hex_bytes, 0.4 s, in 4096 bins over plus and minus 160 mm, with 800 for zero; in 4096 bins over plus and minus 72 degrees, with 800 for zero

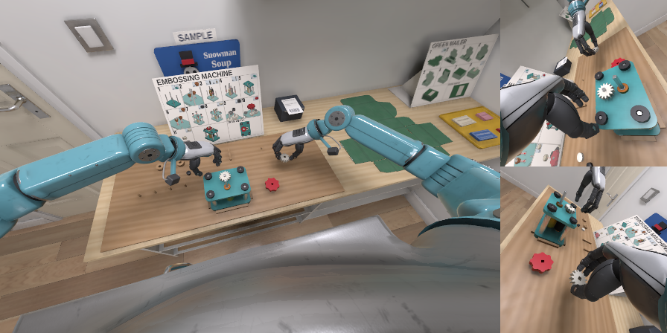R 133 510 368, -7 100 -3, -97 -6 22, 29, tips 15 25 124, 25 69 125, 6 69 125. L -140 471 295, 0 100 0, -73 1 -68, 49, tips 15 -14 124, 24 -79 126, 6 -79 125. Base. Camera 622, 0 85 53, 100 0 0

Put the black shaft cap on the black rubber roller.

B6CB9265B7C685677AD757FF7AF81680582380C7FC81D80A4289D5AF77FD8009AE7BD800800800800800800800800800800800800
